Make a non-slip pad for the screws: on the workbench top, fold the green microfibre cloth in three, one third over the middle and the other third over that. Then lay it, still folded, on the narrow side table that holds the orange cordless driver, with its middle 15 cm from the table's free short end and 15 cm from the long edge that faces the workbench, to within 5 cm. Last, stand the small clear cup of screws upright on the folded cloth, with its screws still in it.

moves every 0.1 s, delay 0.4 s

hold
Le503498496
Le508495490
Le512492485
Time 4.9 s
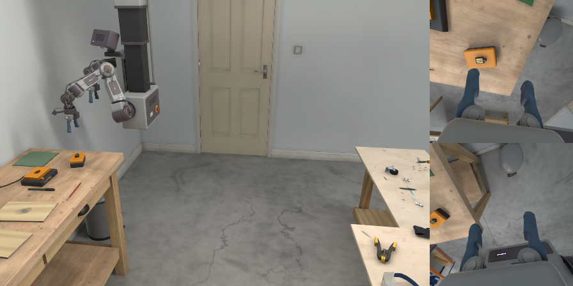C523 R303660804500600500514500599072e345605845 L296679724501600500514500599072e342602760

Le512493484
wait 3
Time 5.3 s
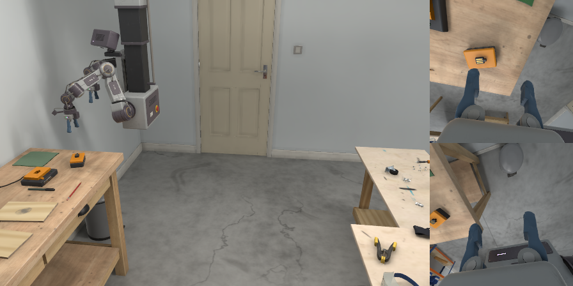C523 R303660804500600500514500599072e345605845 L295679724501600500514500599072e344601758

hold
hold
B501500503
B503499512
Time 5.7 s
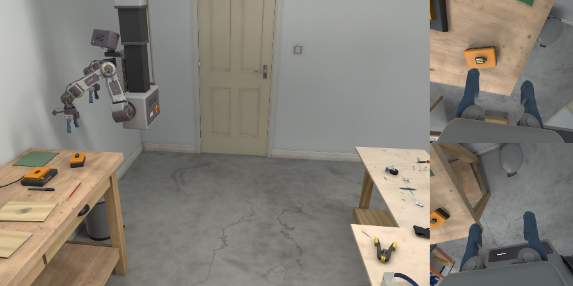C523 R303660804500600500514500599072e345605845 L296679724501600500514500599072e346600755

B507498526
B511497540
B515497553
B518496563
B520496570
B521496574
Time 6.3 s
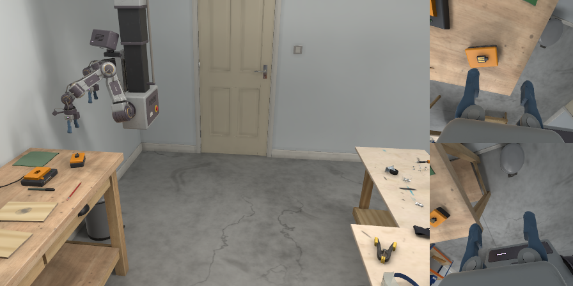C523 R301660801500600500509500600072e340605843 L298679721500600500509500600072e346600754

B521496575
B521496573
B519496569
B517496561
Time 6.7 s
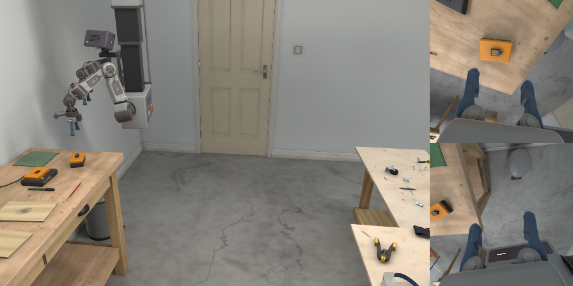C523 R294660788500600500490500599072e323605836 L305679709500600500490500599072e347600750

B514497550
B511498537
B506498523
B502499510
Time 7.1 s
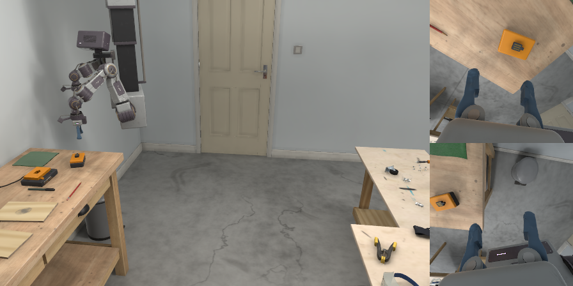C523 R289660773500600501469500595072e308605827 L317679698500600500469500595072e349600747

hold
hold
hold
hold
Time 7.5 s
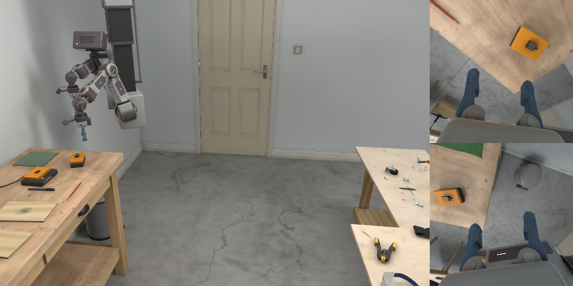C523 R288660765500600500460500592072e303605822 L323679694500600500460500592072e350600746

R499502499500499500460 L497501500500502500460
R492510493498493502500 L483505502500514500500
R484520486496486503500 L467511504500528500500
R477528480494480505500 L452515506500541500500
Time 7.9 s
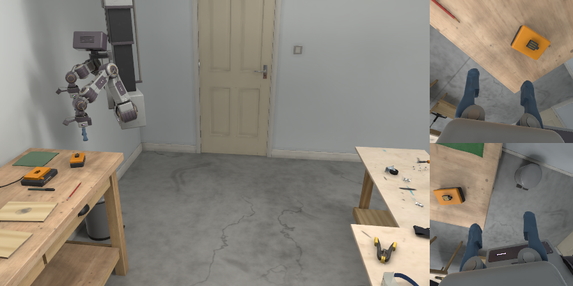C523 R288660766500600500460500592072e303605822 L323679694501600500460500592072e350600746

R473532477492476505500 L444518507500547500500
R472534475492474506500 L440519508500551501500
R471535475491473506500 L438520508500552501500
R471536475491473506500 L438520508500553501500
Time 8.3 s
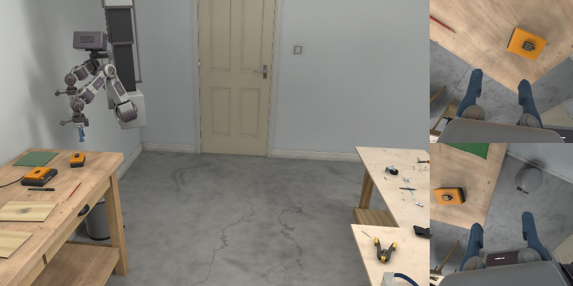C523 R284665762498600498450501586059e300607821 L315682695501600500483500598053e345602744

R471536475491474506500 L438520508500553501500
R471536474491474506500 L437520509500553501500
R471536474491474506500 L437520508500552501500
R471536474491473506500 L437520508500552501500
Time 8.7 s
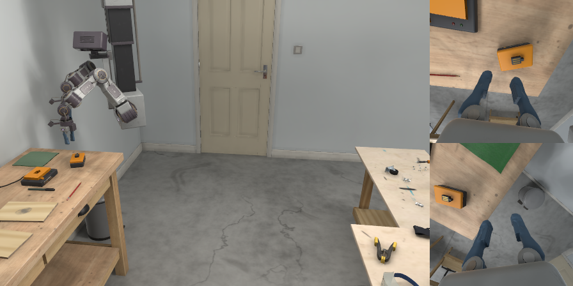C523 R275676754494599488427504568032e293613819 L296688696501600500538500592032e334608739

R472536475491473507500 L438521508501552501500
R472538475491474507500 L438523508501553502500
R473541476492475506500 L441527507500551502500
R478548480493479505500 L452536506500541502500
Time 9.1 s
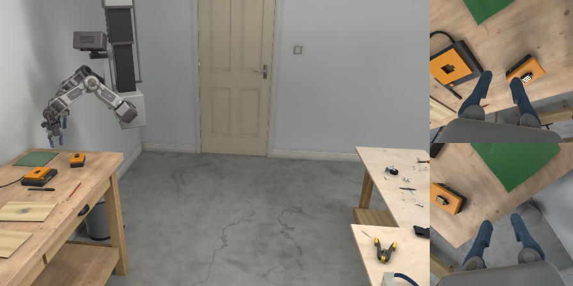C523 R266688746494597478410505544032e287620815 L276694699502600500583499556032e323619733

R484553486495485504500 L466545504500529502500
R491553492 L481549502500516501500
R496547497 L491546501
R498532499 L496532500
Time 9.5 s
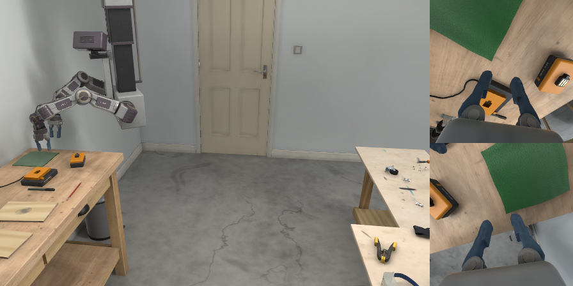C523 R258701738496595468402502518032e282629810 L257702701501600500600499504032e314636724

hold
hold
hold
hold
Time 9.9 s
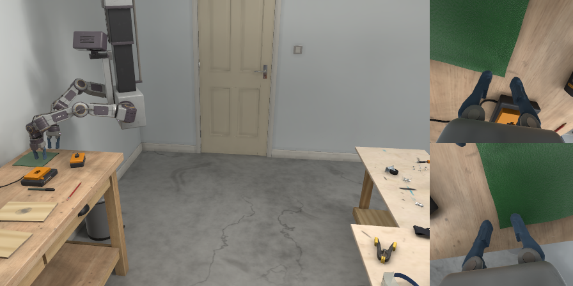C523 R256716736497594466401500510032e279639807 L252717702501600500600499490032e311650721

hold
R501509500 L500509501500501501500
R502517500500501500500 L501517502500502500500
R502520500 L501520502
R501517500 L500517502500501500500
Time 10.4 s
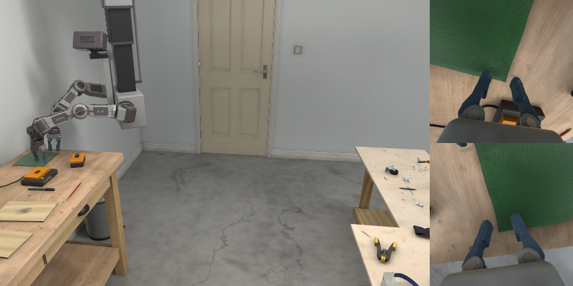C523 R256718736496594465401500511032e279639807 L252718702500600500600500490032e311650721

R500511500 L500511500
R500507500 L500507500
hold
hold
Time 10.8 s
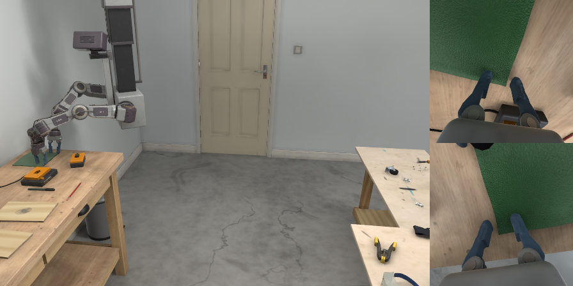C523 R256722736496594465401500511032e279642806 L252723702500600500599500489032e310653722

hold
R500504501500500499494 L501505501500500499494
R499504501500500499488 L500504501500500499488
R498504501 L499504501
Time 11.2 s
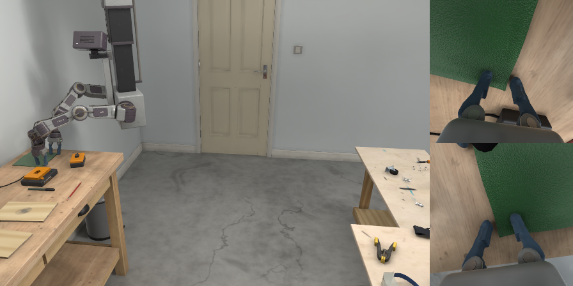C523 R256724736495594465401499511032e279643806 L252724702499600500599501488031e310653722

R499504501500500499486 L499504501500499499490
R500504501 L500504501500499499490
R500504501500500499493 L500504501500500499491
R499504501 L500504501500500499500
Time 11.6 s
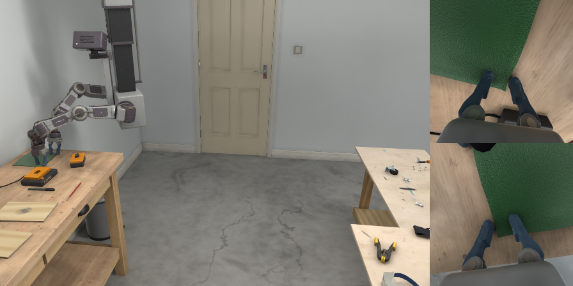C523 R255724736495594465401499512020e278643806 L251724702499600500599501488021e310654722

R499504501500500499495 L500504501500500499495
L499504501
R499504502 L499503501
hold
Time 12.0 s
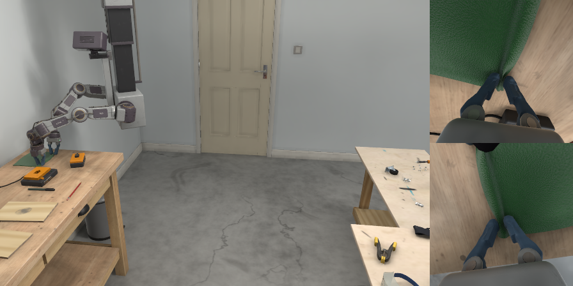C523 R254724736495593465401499512006e278643806 L250724702499600500599501488008e310656721

hold
R500503501501500499490
hold
hold
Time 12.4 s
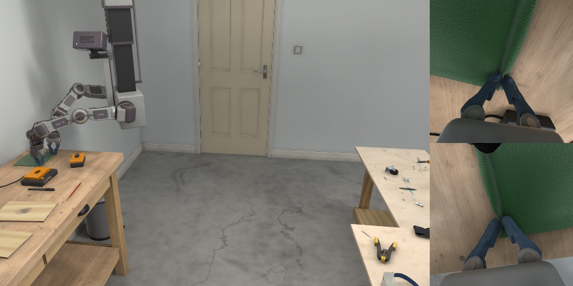C523 R253724736495593465401499512004e278644806 L250724702500600500599500489003e310657720

R500503501500500500500
hold
hold
hold
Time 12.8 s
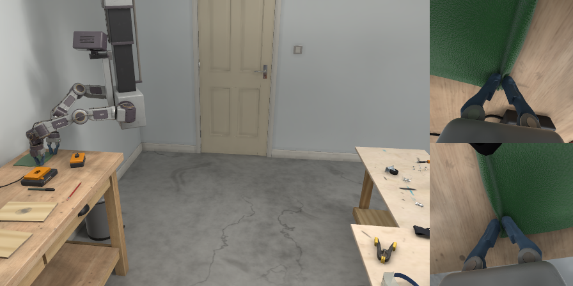C523 R253724736496594465401500512003e278644806 L249724702500600500599500489003e310658720

R500492502 L500492501
R500481502 L500481501
R499470501 L500470500
R501464500e503481507 L501464500
R508463501 L508464500
R518466503 L518468503
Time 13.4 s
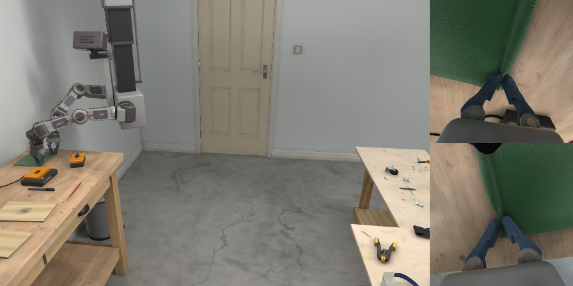C523 R253723736496593465401500512003e278642806 L249723702500600500599500489003e310656720

R530475505 L531476505
R540485506 L542485507
R547492507 L549491507
R550496507 L551493507
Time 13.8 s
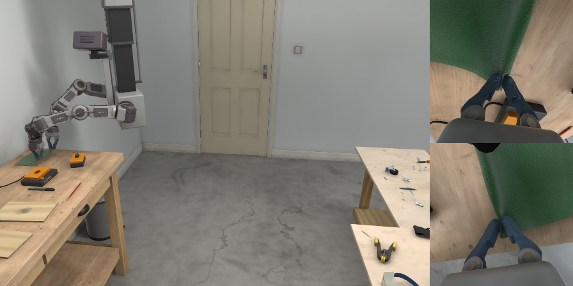C523 R254712737496593465401500512003e279635809 L250713702500600500599500489003e311647722

R549497507 L550494506
R544498506 L545495505e512474531
R531498505 L532497504e510481519
hold
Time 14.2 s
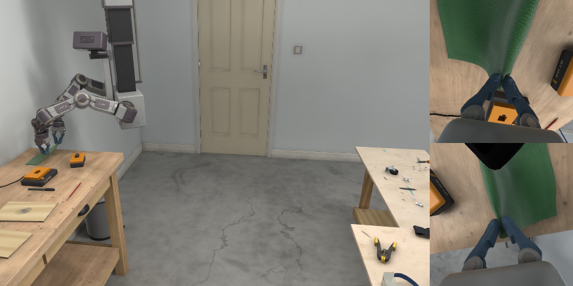C523 R267707739495593465401500512003e282628812 L263708705499600500599501488003e313632735

L507500501
hold
hold
hold
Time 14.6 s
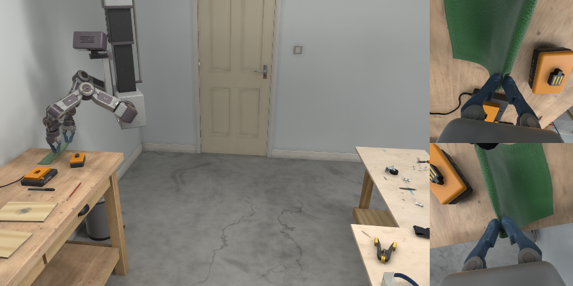C523 R280706741495593465401500512003e284625813 L276706707499600500599501489003e316626743

hold
hold
hold
R496509501499500494500 L497509501499500494500
R493518502499499489500 L493518502498500489500e492514485
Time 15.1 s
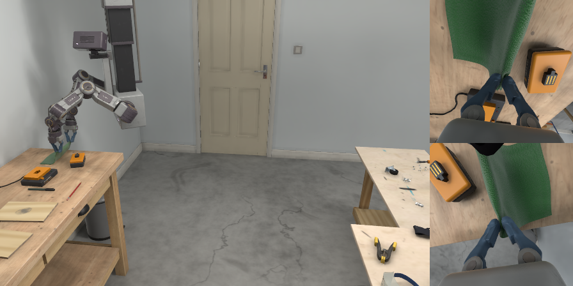C523 R281706741496594465401500512003e284624813 L277706707500600500599500489003e317625743

R488526503498499484500 L489526503498500484500
R486529503498499483500 L486529503498499484500
R485528503498500485500 L487528502498499486500
R487525503498500488510 L488524501498499489510
R490517502499500493509 L492516501499500493509
L495509501
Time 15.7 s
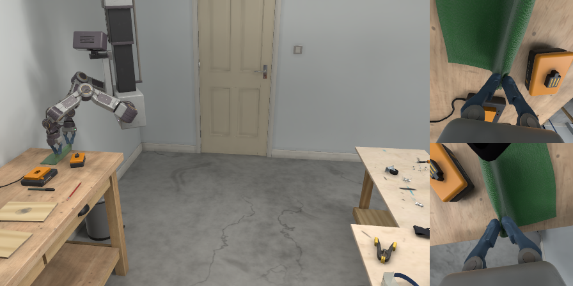C523 R278711741507593464401512511003e278631815 L275712707512599499599488489003e313632737

hold
hold
hold
R500500500500500500520 L499500500500500501520
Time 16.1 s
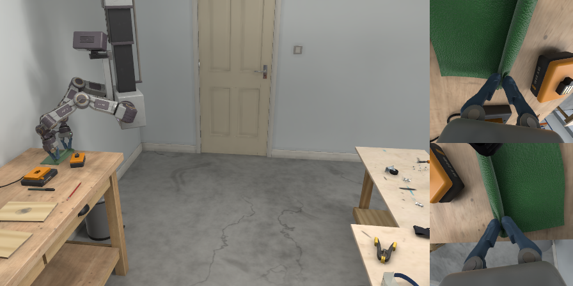C523 R274719742519591463403524510007e274638815 L271719708524597498596476490010e310640732

R496500500 L495500500
R491501501 L491501501500500500500
R487501502 L487501501
R484499502500500501500 L485499501500500501500
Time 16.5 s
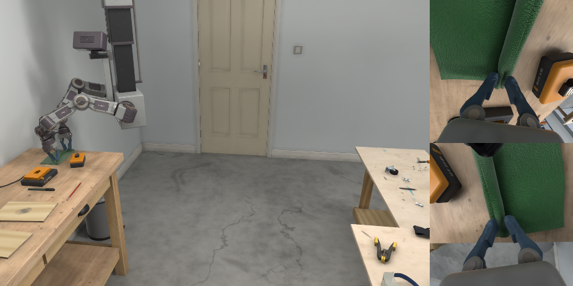C523 R274719742519591463404525510012e274638815 L271719708525597497596475489012e310640732

R482490502500500507500 L482491502501500507500
R478482503501501512500 L478483503501500513500
R471483504502501516500 L470483504502500516500
R464490505502500516500 L463489504502500516500
